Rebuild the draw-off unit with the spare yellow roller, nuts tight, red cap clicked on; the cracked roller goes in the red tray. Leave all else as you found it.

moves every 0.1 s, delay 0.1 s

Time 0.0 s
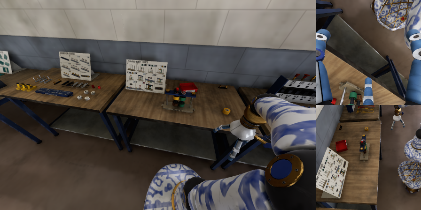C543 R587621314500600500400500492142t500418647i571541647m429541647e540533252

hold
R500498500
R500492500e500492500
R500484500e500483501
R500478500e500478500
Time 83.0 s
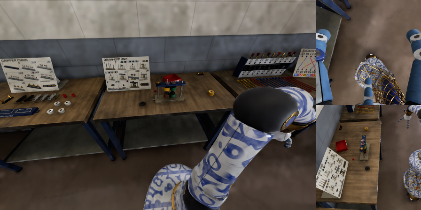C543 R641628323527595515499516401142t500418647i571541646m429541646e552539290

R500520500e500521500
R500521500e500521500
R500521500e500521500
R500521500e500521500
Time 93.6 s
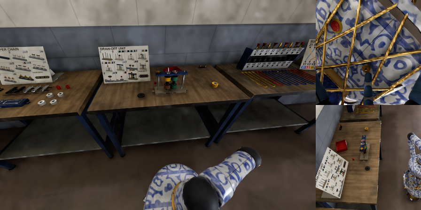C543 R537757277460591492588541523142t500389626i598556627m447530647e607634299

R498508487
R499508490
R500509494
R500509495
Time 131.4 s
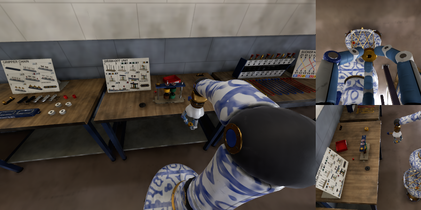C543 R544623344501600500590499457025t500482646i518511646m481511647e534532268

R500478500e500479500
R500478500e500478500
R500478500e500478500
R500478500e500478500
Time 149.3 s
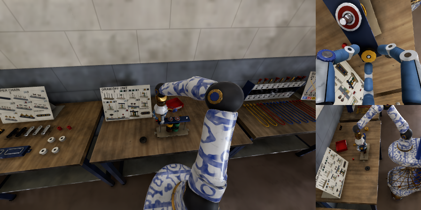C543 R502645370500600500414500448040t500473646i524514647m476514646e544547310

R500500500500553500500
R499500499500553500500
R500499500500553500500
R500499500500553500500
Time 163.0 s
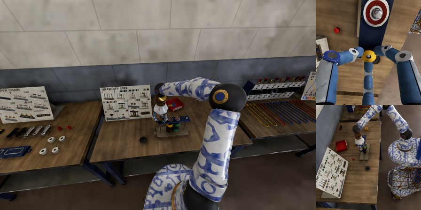C543 R502645370500600500495500400023t500481645i518509646m483510645e552551313

R501499500499469500500
R501499500500488500500t500521488i473484481m528487482
hold
hold
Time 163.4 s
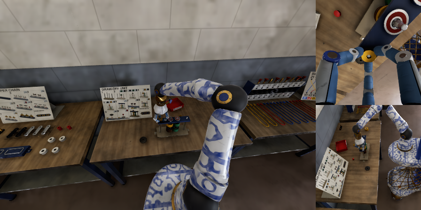C543 R502645370500600500523500403023t500481645i517510646m483510645e554553314

R501499499500502500500t500516492i479487487m522490488
R501499499500505500500t500506498i493495497m508496497
R501499499499507500500t500499500i501500500m499500500
R500499500499512500500t500499500i501501500
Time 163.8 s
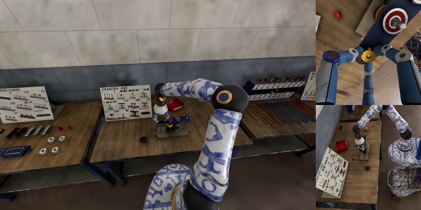C543 R502645370500600500517500401025t500480646i518510646m482510646e554553314

R500500500500528500500t500499499i501501499m499501499
R500500500501545500500t500499499i501501499m499501499
R500500499500552500500t500497500i503502500m497502500
R500499500500554500500t500497500i503502500
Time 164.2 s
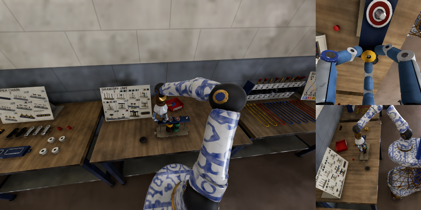C543 R502645370500600500463500407030t500478645i520511645m480512645e549549312

R500499500500554500500m498501500
R500500500500553500500t500498500i502502500m499501500
R500500500500554500500t500498501i501501501m498501501e488496495
R500499500500554500500t500497501i501501501
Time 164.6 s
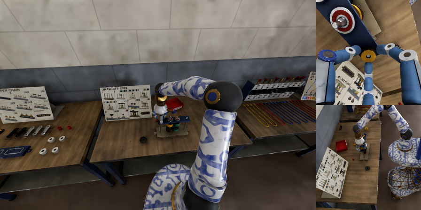C543 R502645370500600500407500462036t500475646i523513646m478513646e543546309

R500499500500554500500i501501501
R500499500500554500500
R500500500500554500500m499500500
R500500500500554500500
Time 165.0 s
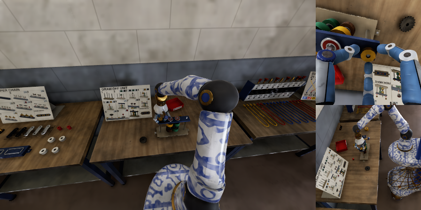C543 R502644370500600500408499540039t500473646i524514647m477514646e537544306

R500500500500554500500
R500500500500554500500
R500499500500554500500
R500499499499553500500
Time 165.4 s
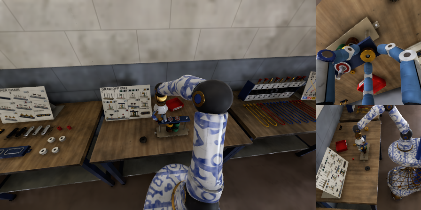C543 R502644370500600501463499593039t500473646i524514647m476514646e532543305

R500500499499554500500
R500500500500554500500
R500500500500554500500
R500500500500554500500
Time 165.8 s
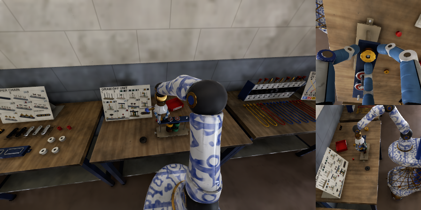C543 R502644370500600500541500591039t500473646i524514647m476514646e528543304

R500500500500554499500e494499498
R500499500500554499500
R500499500500554500500
R499500500500554500500
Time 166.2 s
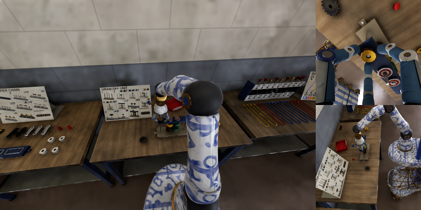C543 R502644370500600500594500534039t500473646i524514647m476514646e525542303

R500500500500554500500
R500500500500553500500
R500499500500553500500
R500500500500550499500
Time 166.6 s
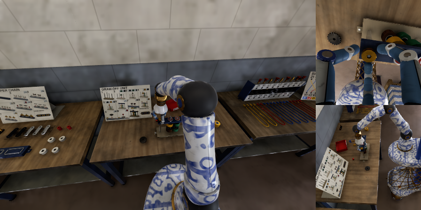C543 R502644370500600500590500457039t500473646i524514647m476514646e521542302

R500500500500532499500
hold
hold
hold
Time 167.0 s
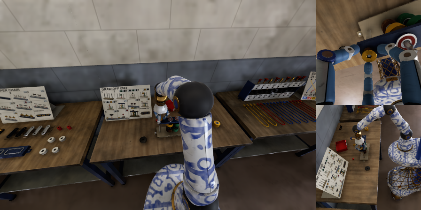C543 R502645370500600500575500434039t500473646i524514647m476514646e520542301

R500500500500499500500t500504500i496497500m504498500
R500500500500498500500
R500500500500496500500t500504500i495497500m504498500
R500499500500493500500t500504500i496498500m504498500
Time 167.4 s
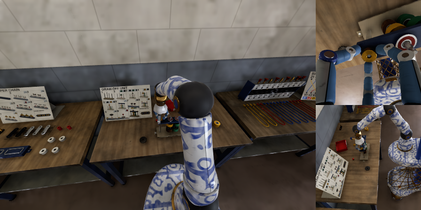C543 R502645370500600500577500436031t500476646i521511647m479512646e520542301

R500499500500489500500t500505498i493496497m506496497
R500500500500483500500t500517492i477487486m522487487
R500500500500469500500t500528483i464479471m535480473
R500499500500455500500t500523487i470482477m530484479
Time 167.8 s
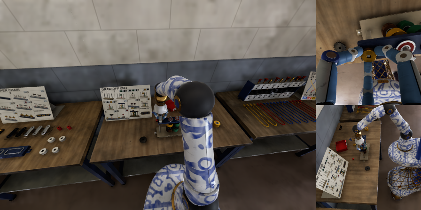C543 R502645370501600500592499460023t500481645i517511646m483509645e521542302

R500499500500448501500i470481478
R500499500500447501500t500525484i467480473m533483474
R500499500500447500500t500529481i463477467m537480468
R500499500500446500500t500531479i462477464m539479465
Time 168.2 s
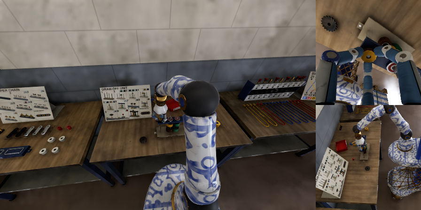C543 R502645370500600500594500535022t500482644i517511645m483509645e524542303

R500498500500446500500t500531479i461476463m540479464e512500503
R500498500500447501500
R500499500500448501500
R500498500500447500500
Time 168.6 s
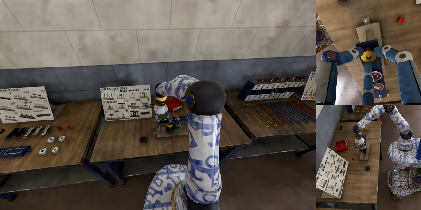C543 R502645370500600500542500591022t500482644i516510645m483509645e529543304

R500498501500446500500
R500499501500446500500
R500499501500447501500
R500498501500447500500
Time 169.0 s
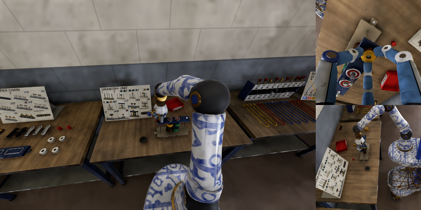C543 R502645370500600500465500594022t500482644i516510645m483508645e532543305

R499498501500447500500
R499499500500446500500
R499499500499447500500e514504505
R499499500500447500500i461477464m539480465
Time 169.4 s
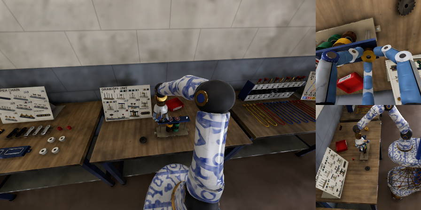C543 R502645370500600500409500542022t500482644i516510645m483509645e537544307

R499499500500447500500
R499499500500447500500
R499499500499447500500
R499499500499446500500
